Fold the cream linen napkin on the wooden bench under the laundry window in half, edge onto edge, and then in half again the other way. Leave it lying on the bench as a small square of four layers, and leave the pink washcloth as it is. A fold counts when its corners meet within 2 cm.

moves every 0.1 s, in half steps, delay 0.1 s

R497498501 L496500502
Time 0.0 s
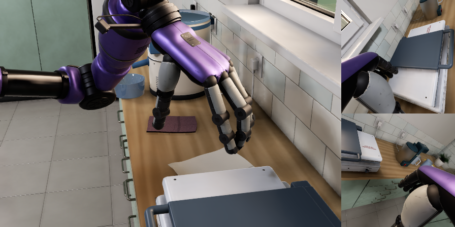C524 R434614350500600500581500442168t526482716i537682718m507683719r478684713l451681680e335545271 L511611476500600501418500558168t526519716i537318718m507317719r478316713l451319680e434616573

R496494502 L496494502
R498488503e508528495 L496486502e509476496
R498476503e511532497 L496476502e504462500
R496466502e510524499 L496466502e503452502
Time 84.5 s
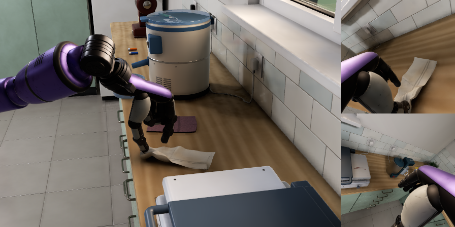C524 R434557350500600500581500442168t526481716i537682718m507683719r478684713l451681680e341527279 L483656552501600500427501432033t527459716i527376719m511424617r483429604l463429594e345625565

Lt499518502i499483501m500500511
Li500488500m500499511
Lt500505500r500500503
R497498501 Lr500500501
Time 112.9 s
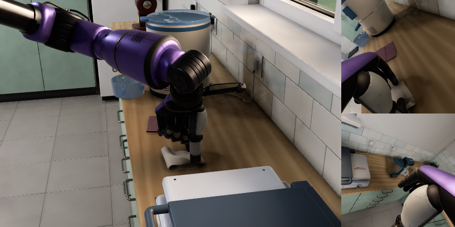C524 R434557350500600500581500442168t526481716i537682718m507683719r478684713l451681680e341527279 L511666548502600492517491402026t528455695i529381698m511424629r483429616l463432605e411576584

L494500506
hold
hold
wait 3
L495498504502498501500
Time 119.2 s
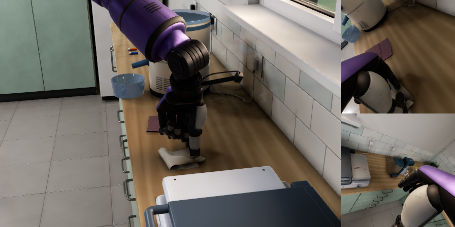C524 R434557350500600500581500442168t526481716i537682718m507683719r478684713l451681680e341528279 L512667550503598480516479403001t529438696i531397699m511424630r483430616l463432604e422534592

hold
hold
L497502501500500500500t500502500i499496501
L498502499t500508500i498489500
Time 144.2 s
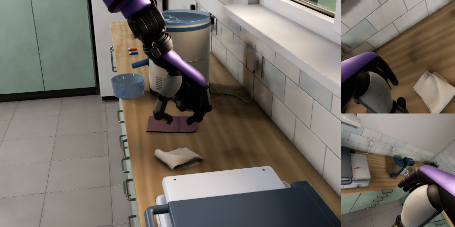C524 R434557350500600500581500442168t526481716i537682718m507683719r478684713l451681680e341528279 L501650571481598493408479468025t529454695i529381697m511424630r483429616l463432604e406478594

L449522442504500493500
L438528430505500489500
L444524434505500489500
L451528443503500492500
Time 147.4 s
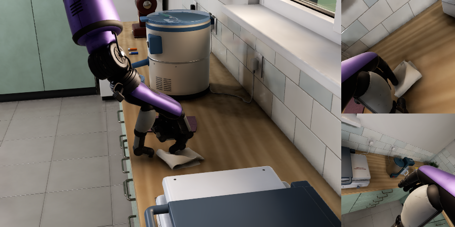C524 R434557350500600500581500442168t526481716i537682718m507683719r478684713l451681680e341528279 L487667551495600498406495467025t529454695i529381697m511424630r483429616l463432604e406496600

L499498502
L499492502
L496484502
L496478502
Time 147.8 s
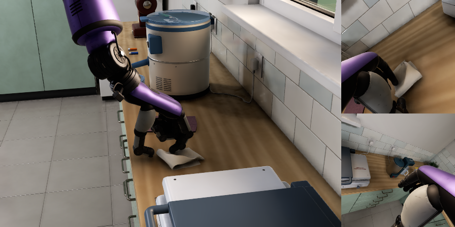C524 R434557350500600500581500442168t526481716i537682718m507683719r478684713l451681680e341528279 L488666551495600498406495467026t529454695i529381698m511424630r483429616l463432604e406494600

L499476502
L501476503
L501476506498500503500
L510474518497500508500
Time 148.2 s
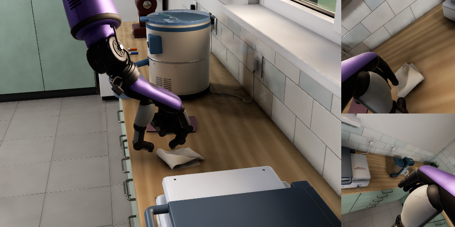C524 R434557350500600500581500442168t526481716i537682718m507683719r478684713l451681680e341528279 L488661551495600498406495467026t529454695i529381698m511424630r483429616l463432604e404490600

L521472534495500511500
L534470552494500513500
L542468564495500511500
L547468572496500510500
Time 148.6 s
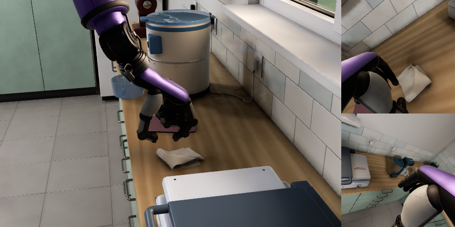C524 R434557350500600500581500442168t526481716i537682718m507683719r478684713l451681680e341528279 L492656559486599495407485467026t529454695i529381698m511424630r483429616l463432604e404483598

L547468572497500508500
L536476556498500503500e529496480
L515486526e520510491
Le511522502
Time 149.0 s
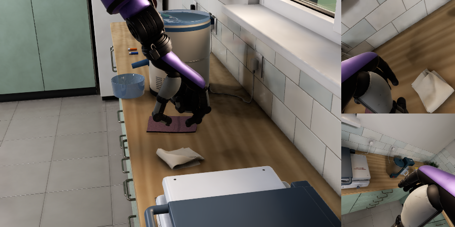C524 R434557350500600500581500442168t526481716i537682718m507683719r478684713l451681680e341528279 L502650571479597491408477468026t529454695i529381698m511424630r483429616l463432604e407477593

hold
hold
hold
hold
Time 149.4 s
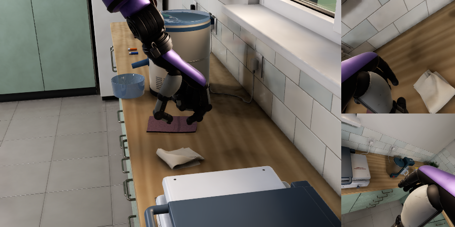C524 R434557350500600500581500442168t526481716i537682718m507683719r478684713l451681680e341528279 L501650571481598493408479468026t529454695i529381698m511424630r483429616l463432604e406478594

L496502500
L496502500
hold
hold
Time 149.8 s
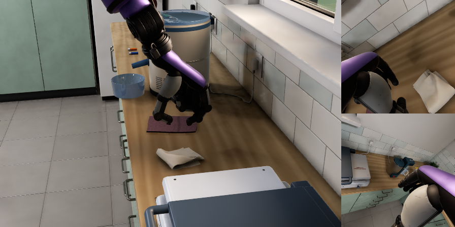C524 R434557350500600500581500442168t526481716i537682718m507683719r478684713l451681680e341528279 L501651571480598493408479468026t529454695i529381698m511424630r483429616l463432604e407478594

L495500497
L475510472502502497500
L453520447504502493500
L443528433505504489500
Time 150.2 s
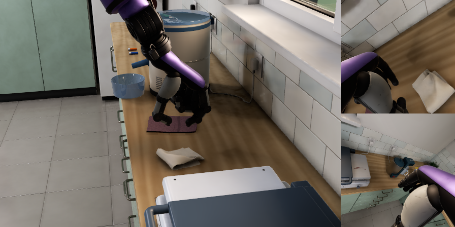C524 R434557350500600500581500442168t526481716i537682718m507683719r478684713l451681680e341528279 L498652567481598493407480468026t529454695i529381698m511424630r483429616l463432604e405480596

L446528433503504488500
L454530442502504489500
L462530455503504492500
L470528472502504494500
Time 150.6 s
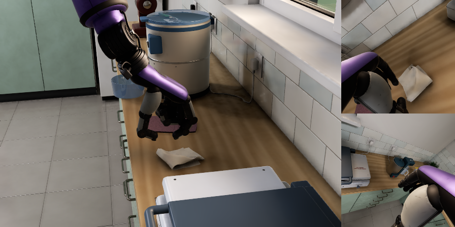C524 R434557350500600500581500442168t526481716i537682718m507683719r478684713l451681680e341527279 L489657554492600497405492470026t529454695i529381698m511424630r483429616l463432604e402487600

L481526486500504496500
L490524496
L494524501499502502500
L498520503
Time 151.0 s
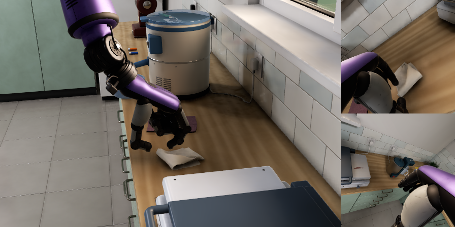C524 R434557350500600500581500442168t526481716i537682718m507683719r478684713l451681680e341528279 L486663551495600499404495472026t529454695i529381698m511424630r483429616l463432604e404492601

L499518502
L499510502
L501504503
L504502505
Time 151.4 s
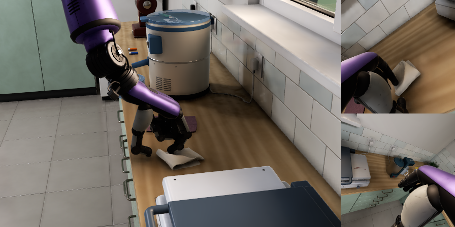C524 R434557350500600500581500442168t526481716i537682718m507683719r478684713l451681680e341528279 L486666551495600498404494472026t529454695i529381698m511424630r483429616l463432604e405494600

L506502506
L507500507
L507500507
L507500507
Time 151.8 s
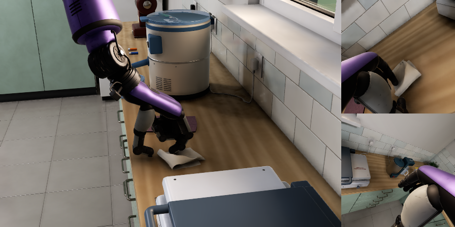C524 R434557350500600500581500442168t526481716i537682718m507683719r478684713l451681680e341528279 L488667552495600498404494472025t529454695i529382698m511424630r483429616l463432604e405495600

L504500505
L502494504
L499486502i500499499
L498476503
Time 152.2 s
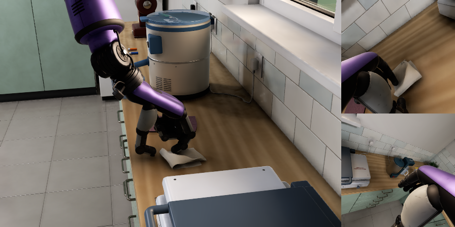C524 R434557350500600500581500442168t526481716i537682718m507683719r478684713l451681680e341528279 L489666552495600498404494472025t529454695i529381698m511424630r483429616l463432604e405494600

L498470503
L504470509500498504500i500500501
L510472518497496508500
L523468538495496511500
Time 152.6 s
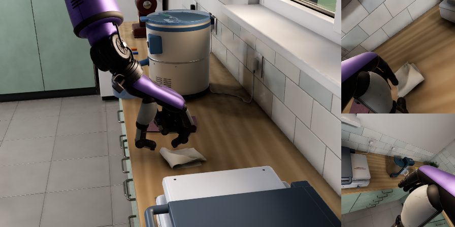C524 R434557350500600500581500442168t526481716i537682718m507683719r478684713l451681680e341528279 L490660553493600498405493471026t529454695i529381698m511424630r483429616l463432604e403489600

L535464557494496513500i500501500
L543462567494496513500
L545464571495496511500
L539470562497496508500
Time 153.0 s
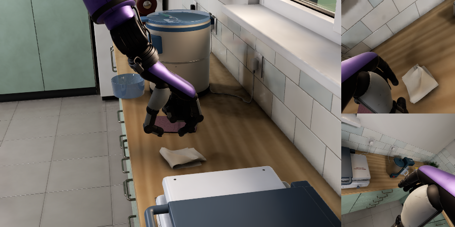C524 R434557350500600500581500442168t526481716i537682718m507683719r478684713l451681680e341528279 L497654564483598494407481469025t529454695i529381698m511424630r483429616l463432604e406480595

L521480537
hold
hold
hold
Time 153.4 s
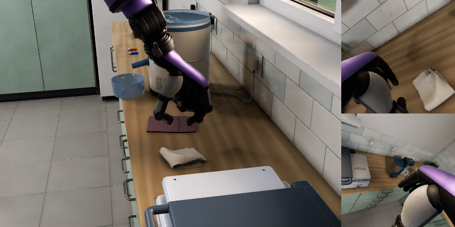C524 R434557350500600500581500442168t526481716i537682718m507683719r478684713l451681680e341528279 L501650571479598492408478468025t529454695i529381698m511424630r483429616l463432604e407478594

hold
L481466497503500495500
L463428495504500490500
L450408492505502489500
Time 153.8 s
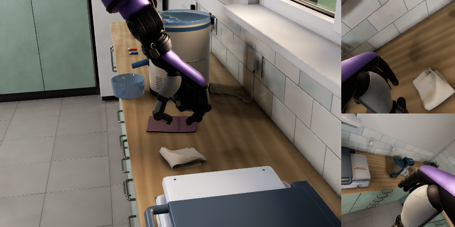C524 R435558350500600500581500442168t526481716i537682718m507683719r478684713l451681680e341528279 L499646571483598494407482467025t529454695i529381698m511424630r483429616l463432604e401472595

L442416487504502490500
L439432485504502490500
L434442485504504490500
L423446480503506492500
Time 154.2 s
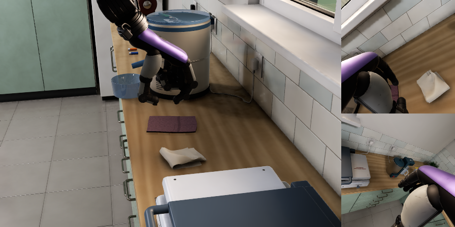C524 R434557350500600500581500442168t526481716i537682718m507683719r478684713l451681680e341528279 L489629567495600498406494468025t529454695i529381698m511424630r483429616l463432604e381463599

L418450479503504492500
L445470489
L478492501
L500508504497502508500
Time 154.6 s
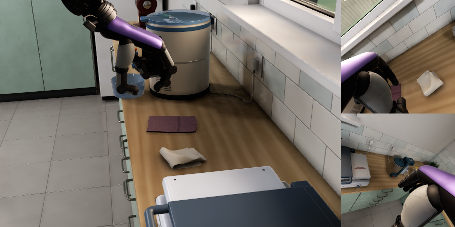C524 R433557350500600500581500442168t526481716i537682718m507683719r478684713l451681680e341528279 L476619564504600501405504469025t529454695i529382698m511424630r483429616l463432604e367461602

L501506506
hold
L492494505499500502500
hold
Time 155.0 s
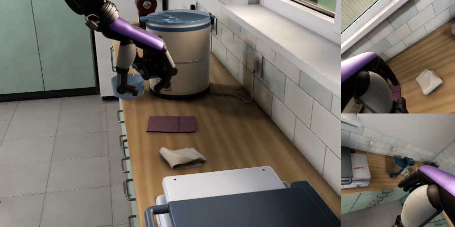C524 R434557350500600500581500442168t526481716i537682718m507683719r478684713l451681680e341527279 L477621564500600500405500470025t529454695i529382698m511424630r483429616l463432604e369459601

L501500503
hold
hold
hold
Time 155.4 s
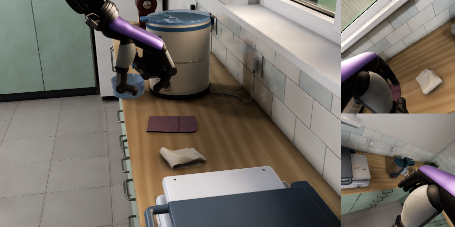C524 R434557350500600500581500442168t526481716i537682718m507683719r478684713l451681680e341528279 L477621564500600500405500470025t529454695i529382698m511424630r483429616l463432604e369459601

hold
hold
hold
hold
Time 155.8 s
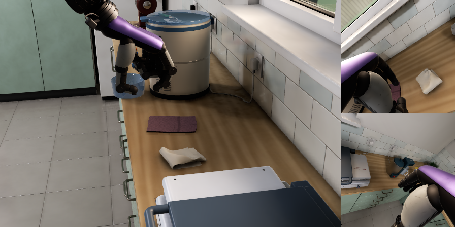C524 R434557350500600500581500442168t526481716i537682718m507683719r478684713l451681680e341528279 L477621564500600500405500470025t529454695i529382698m511424630r483429616l463432604e369459601

hold
hold
hold
hold
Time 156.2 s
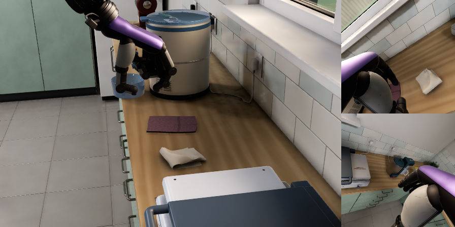C524 R434557350500600500581500442168t526481716i537682718m507683719r478684713l451681680e341528279 L477621564500600500405500470025t529454695i529382698m511424630r483429616l463432604e369459601

done
